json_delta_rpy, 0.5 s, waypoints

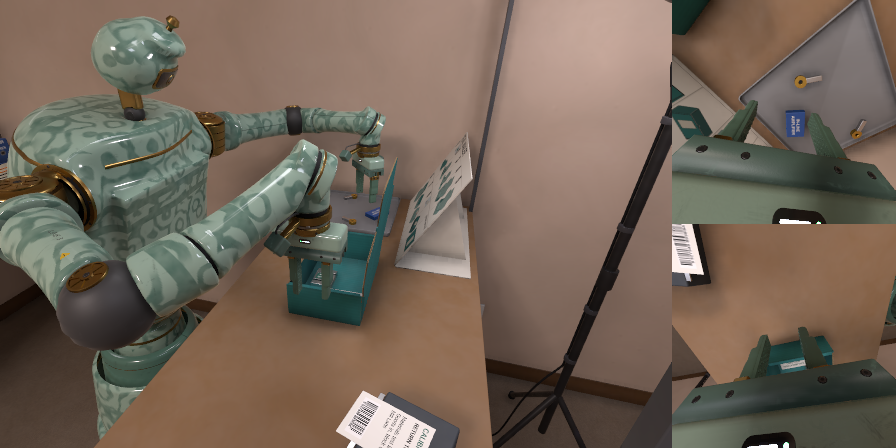R 528 -138 168, 0 1 -100, -100 1 0, 40. L 520 406 113, 0 -1 -100, -63 78 0, 71. Base. Camera 696 -619 565, -22 85 -47, 97 26 0

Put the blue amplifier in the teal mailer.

{"right": {"position": {"x": 0.2, "y": 0.0, "z": 0.6}, "rotation": {"roll": -0.1, "pitch": 0.0, "yaw": -0.3}}, "left": {"position": {"x": 27.5, "y": 75.6, "z": -24.0}, "rotation": {"roll": 0.7, "pitch": -0.5, "yaw": 15.3}}, "base": {"forward": 0.2, "left": 0.3, "turn_left": 0.0}}
